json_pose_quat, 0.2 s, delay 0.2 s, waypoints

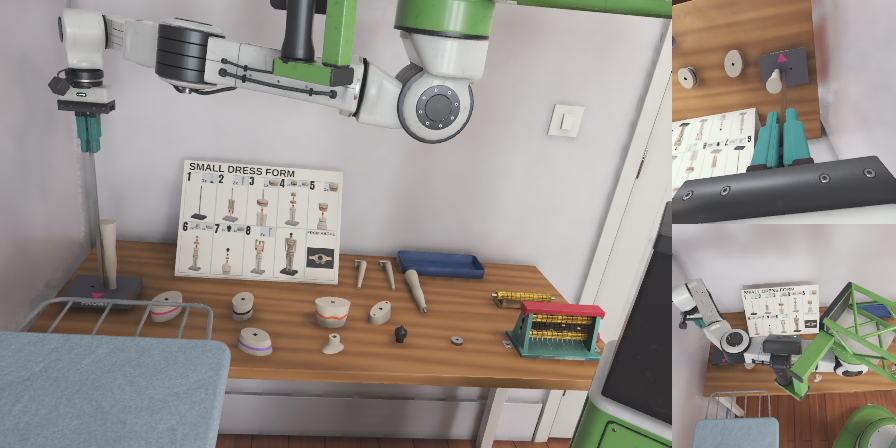R 986 160 363, -1 0 -100, 79 62 -1, 8. Base. Camera -2 776 683, 48 -79 -38, -82 -56 10
{"arm": {"position": [0.986, 0.160, 0.363], "rotation": [0.005, -0.436, -0.900, 0.003], "gripper": 0.008}, "base": [0.000, 0.000, 0.000]}

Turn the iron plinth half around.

{"arm": {"position": [0.987, 0.159, 0.378], "rotation": [0.000, -0.441, -0.898, 0.001], "gripper": 0.000}}
